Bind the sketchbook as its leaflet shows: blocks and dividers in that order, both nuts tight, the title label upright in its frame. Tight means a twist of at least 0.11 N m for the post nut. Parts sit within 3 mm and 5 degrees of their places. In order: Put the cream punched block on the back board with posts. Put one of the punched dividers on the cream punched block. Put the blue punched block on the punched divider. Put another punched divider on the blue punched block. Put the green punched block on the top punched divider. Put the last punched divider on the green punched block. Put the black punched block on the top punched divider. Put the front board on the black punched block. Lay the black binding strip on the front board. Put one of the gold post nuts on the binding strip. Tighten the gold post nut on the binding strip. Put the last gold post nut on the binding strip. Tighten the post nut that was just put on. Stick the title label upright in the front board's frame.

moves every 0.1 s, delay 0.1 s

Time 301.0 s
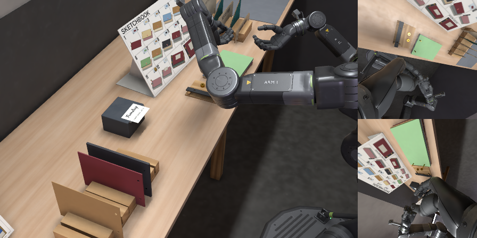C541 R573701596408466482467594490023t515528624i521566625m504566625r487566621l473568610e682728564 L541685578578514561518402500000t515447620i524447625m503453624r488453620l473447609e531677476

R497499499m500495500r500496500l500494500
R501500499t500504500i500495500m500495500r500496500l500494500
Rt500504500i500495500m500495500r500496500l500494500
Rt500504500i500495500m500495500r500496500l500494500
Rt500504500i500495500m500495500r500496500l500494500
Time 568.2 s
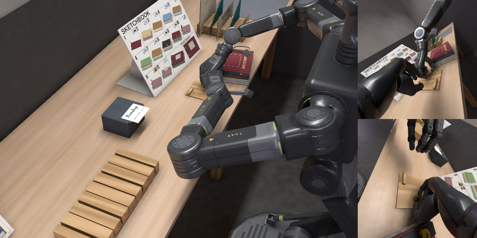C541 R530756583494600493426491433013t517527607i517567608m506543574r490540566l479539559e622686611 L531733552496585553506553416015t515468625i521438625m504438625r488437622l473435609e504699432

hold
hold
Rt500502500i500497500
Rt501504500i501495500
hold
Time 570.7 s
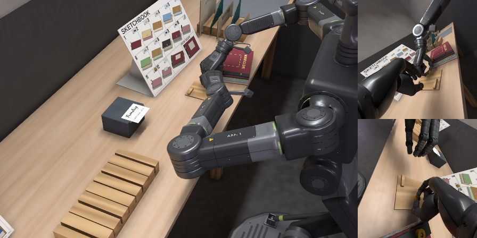C541 R531750583494600494426491433004t518533606i519560608m506544563r490542557l478541552e623684611 L531733552496585553506553416015t515468625i521438625m504438625r488437622l473435609e504699432

R511474502500488500500
R515484504500483500500
R517491505500482500500
R518494506500481500500e501498500
R518494505500481500500e499498500
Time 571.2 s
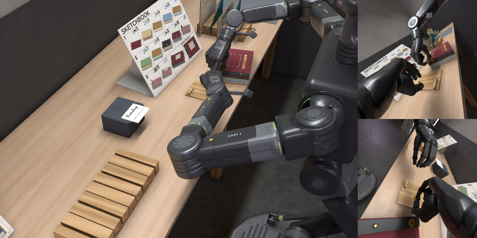C541 R538741585495600493445491417005t518533606i519560608m506545563r490542556l478542551e626682612 L531733552496585553506553416015t515468625i521438625m504438625r488437622l473435609e504699432

R518495505500481500500e498498500
R519498505500482499500
R518498506500482499500
R518498505500481499500
R518498505500481499500
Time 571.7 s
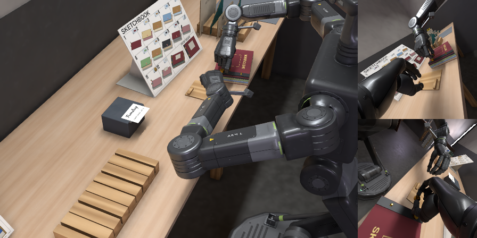C541 R547739589498600491475491403005t518533606i519560608m506545563r490542556l478542551e626681612 L531733552496585553506553416015t515468625i521438625m504438625r488437622l473435609e504699432

R518499505500482500500
R518499505500482500500
R519500505501481499500
R517502504501482499500
R515505504500483500500
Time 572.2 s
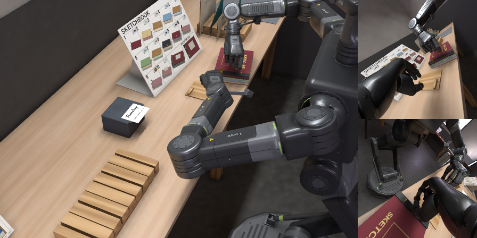C541 R557739592501600491509491401005t518533606i519560608m506545563r490542556l478542551e625682612 L531733552496585553506553416015t515468625i521438625m504438625r488437622l473435609e504699432

R511509503500488500500e496500500
R508511501500494499500
R504508499
R502503499500499500500
hold
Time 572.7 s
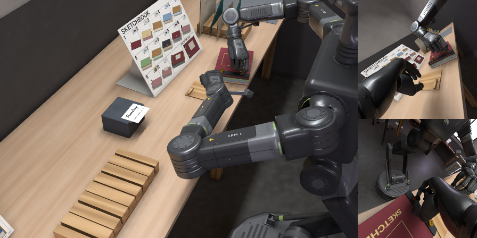C541 R561744593503600491524491403005t518533606i519560608m506545563r490542556l478542551e624682612 L531733552496585553506553416015t515468625i521438625m504438625r488437622l473435609e504699432

hold
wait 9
R500500497
R500501496
R501501497
hold
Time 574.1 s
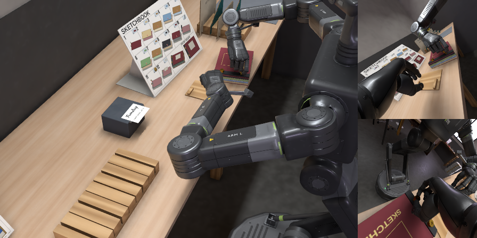C541 R561745593503600491524491403005t518533606i519560608m506545563r490542556l478542551e623683612 L531733552496585553506553416015t515468625i521438625m504438625r488437622l473435609e504699432

hold
R500499499
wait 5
R501500498t502507496r500501500
hold
R501501499
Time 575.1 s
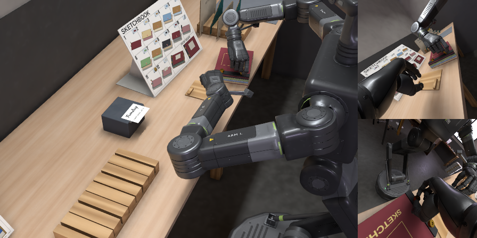C541 R561745593503600491524491403005t519533606i519560608m506545563r490543556l478542551e623683612 L531733552496585553506553416015t515468625i521438625m504438625r488437622l473435609e504699432

R500501499
R500501499
R500501499
hold
hold
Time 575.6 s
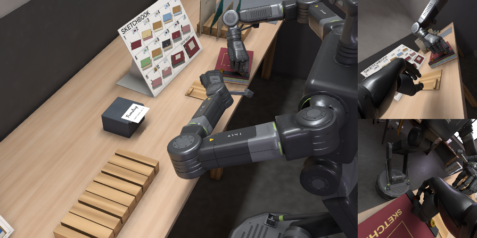C541 R561746593503600491524491403005t520533606i519560608m506545563r490543556l478542551e623683612 L531733552496585553506553416015t515468625i521438625m504438625r488437622l473435609e504699432

R501501499
hold
hold
R500499499
R499497499t499507497
R499496499
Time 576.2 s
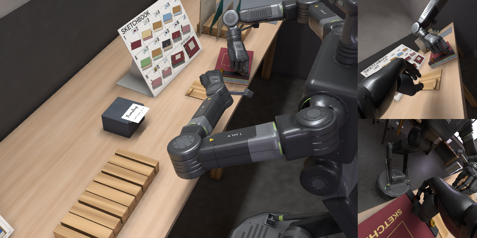C541 R561746593503600491524491403004t520533606i519560608m506545563r490543556l478542551e623683612 L531733552496585553506553416015t515468625i521438625m504438625r488437622l473435609e504699432

R500497499
R501499499
R501501499
R501501499
R501501498
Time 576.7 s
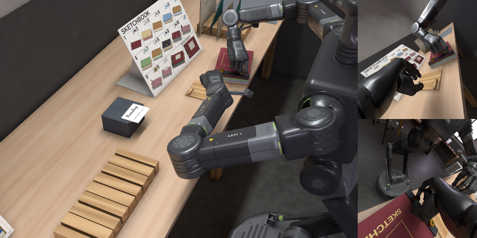C541 R561746593503600491524491403004t519533606i519560608m506545563r490543556l478542551e623683612 L531733552496585553506553416015t515468625i521438625m504438625r488437622l473435609e504699432

hold
R500500499
R500499499
hold
hold
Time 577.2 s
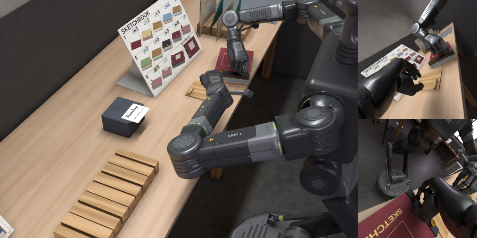C541 R561746593503600491524491403004t519533606i519560608m506545563r490543556l478542551e623683612 L531733552496585553506553416015t515468625i521438625m504438625r488437622l473435609e504699432

R501499499
R501500499
R500501499
R500501499501503500500
R501501499501522500500
R501501500500542500500
R502501500500553500500
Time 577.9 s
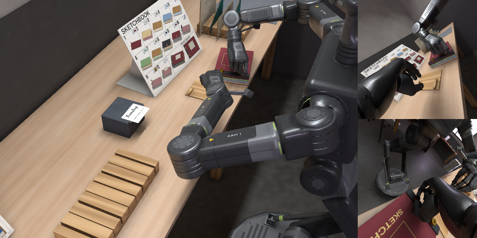C541 R561747593502600492512492401005t519533606i519560608m506545563r490543556l478542551e626683612 L531733552496585553506553416015t515468625i521438625m504438625r488437622l473435609e504699432

R502500500500556500500
R502500500500555500500
R502500500500554500500
R503501500500548501500
R503501499500541501500
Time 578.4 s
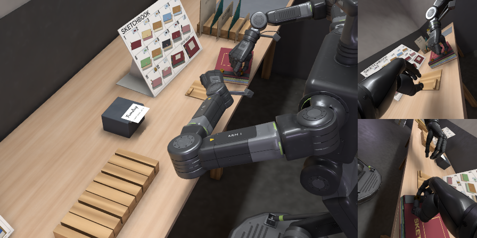C541 R561747594495600494426493433004t518533606i519560608m506545563r490543556l478542551e652679609 L531733552496585553506553416015t515468625i521438625m504438625r488437622l473435609e504699432

R502500499500534500500
R502500499499528500500
R502500498499519501500
R501500498500510501500
hold
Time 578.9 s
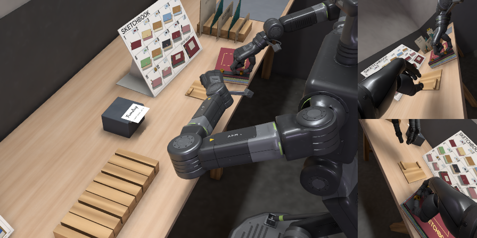C541 R561747594492600498402492483004t518533606i519560608m506545563r490543556l478542551e662676606 L531733552496585553506553416015t515468625i521438625m504438625r488437622l473435609e504699432

hold
Rt501506498i501492496
Rt500503499i500496498
Rt500499500i500500501
Ri500501500
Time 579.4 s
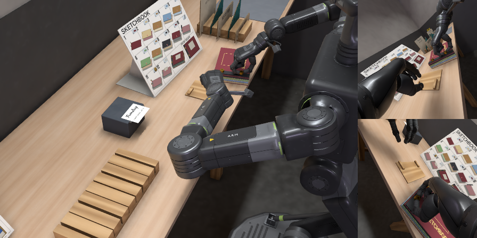C541 R561747594491600498401491486004t518533606i518560608m506545563r490543556l478542551e662676606 L531733552496585553506553416015t515468625i521438625m504438625r488437622l473435609e504699432

Rt500498501i500502500
Rt500497501i500502499
Rt500496500i500504500
Ri500504500
Rm500499503r500499502l500499501
Ri499501499m500499506r500500504l501498505
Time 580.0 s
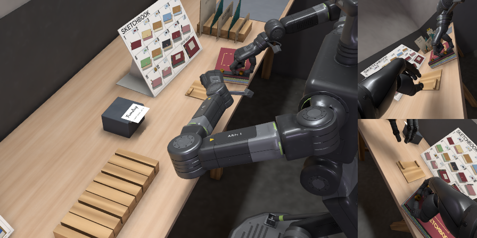C541 R562747594492600498401491486012t518529606i518565609m506545563r490543556l478542551e662676606 L531733552496585553506553416015t515468625i521438625m504438625r488437622l473435609e504699432

Rr500499504l500499503
R500496499m500500506r500497504l501498505
R500492499m500500506r500498504l501499504
R500491499500492499500r500498503
R500492499500481499500r500500502
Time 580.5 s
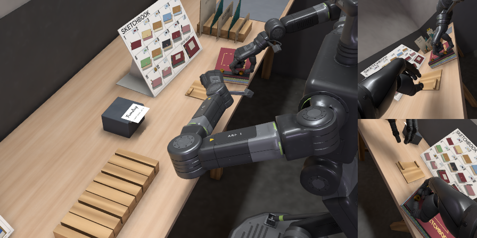C541 R562747594491600498401491486012t518528606i517566608m506544570r490540562l478540556e663675606 L531733552496585553506553416015t515468625i521438625m504438625r488437622l473435609e504699432

R499493499500472500500m500500501r500500502l500500502
R499495499500466500500
R499498498500461500500r500500502
R498499498500454501500e465506511
R498499498499449500500
